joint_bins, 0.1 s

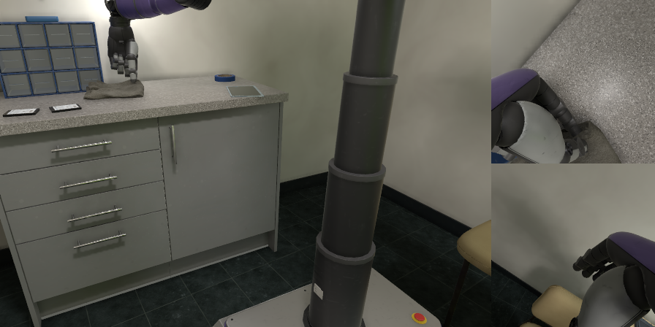R joints 69 5 -66 109 34 -114 77, 660 78 1328, 0 0 -100, 100 0 0, 168, tips 26 -18 216, 37 182 218, 7 183 219, -22 184 213, -49 181 180. L joints -35 41 123 39 12 -89 -35, -368 1070 960, -10 -56 -82, -14 -81 57, 0, tips 29 -69 216, 31 -96 218, 11 -79 109, -18 -75 98, -39 -73 89. Torso joints 760. Camera -663 -636 1231, 43 82 -39, 89 -46 0

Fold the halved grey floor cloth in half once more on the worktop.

128 128 128 128 128 128 128 255 128 128 128 128 128 128 128 128 128 128 128 128 128 128 128 129 127 127 129 128 127 128 0 128 128 128 127 129 128 128 128 128 128 128 128 128 128 128 128
